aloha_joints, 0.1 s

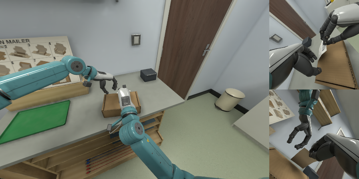R joints 16 -3 -39 121 -63 -51 43, 534 -60 1032, 87 -11 -47, 48 -1 88, 0, tips 15 41 124, 22 51 125, 5 52 125. L joints 101 22 -88 77 97 -51 -9, 593 5 1016, 4 -8 -100, -48 87 -9, 32, tips 15 -23 124, 21 -71 125, 4 -70 125. Torso joints 277. Base. Head -15 38. Camera 163 -23 1344, 76 -21 -62, -26 -96 0
[1.757, 0.391, -1.540, 1.343, 1.696, -0.890, -0.155, 0.33, 0.015, -0.023, 0.124, 0.021, -0.071, 0.125, 0.004, -0.070, 0.125, 0.276, -0.059, -0.679, 2.119, -1.106, -0.888, 0.754, 0.00, 0.015, 0.041, 0.124, 0.022, 0.051, 0.125, 0.005, 0.052, 0.125, 0.277, 0.000, 0.000, 0.000, -0.267, 0.672]

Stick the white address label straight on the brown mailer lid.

[1.752, 0.324, -1.549, 1.281, 1.694, -0.898, -0.169, 0.33, 0.015, -0.024, 0.124, 0.021, -0.071, 0.125, 0.004, -0.071, 0.125, 0.280, -0.031, -0.724, 2.076, -1.192, -0.938, 0.914, 0.00, 0.016, 0.054, 0.119, 0.020, 0.041, 0.121, 0.005, 0.046, 0.122, 0.277, 0.000, 0.000, 0.000, -0.267, 0.672]
